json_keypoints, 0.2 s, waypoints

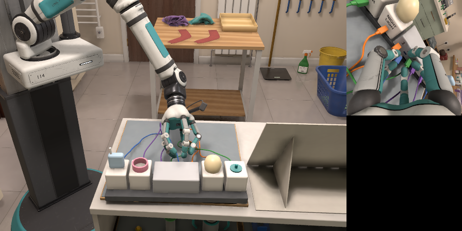R 719 133 935, 68 -49 -54, -60 -80 -4, 38, tips 0 -27 147, 26 -8 147, 16 22 146, -16 22 146, -25 -8 146. Base. Camera 1299 -414 1560, -64 56 -53, 67 75 0
{"arm": {"points": [636.5, 192.4, 999.9, 736.2, 156.4, 936.6, 701.2, 110.2, 934.2], "thumb": [0.0, -27.0, 146.7], "index": [25.6, -8.5, 146.5], "middle": [15.6, 21.9, 146.4], "ring": [-15.9, 22.0, 146.4], "little": [-25.0, -8.2, 146.5]}, "base": [0.0, 0.0, 0.000]}

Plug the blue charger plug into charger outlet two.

{"arm": {"points": [636.9, 192.4, 999.7, 737.3, 157.2, 936.6, 700.8, 109.3, 934.0], "thumb": [0.0, -27.7, 146.8], "index": [27.0, -8.7, 146.7], "middle": [16.5, 23.0, 146.5], "ring": [-16.7, 22.9, 146.5], "little": [-26.2, -8.3, 146.7]}}
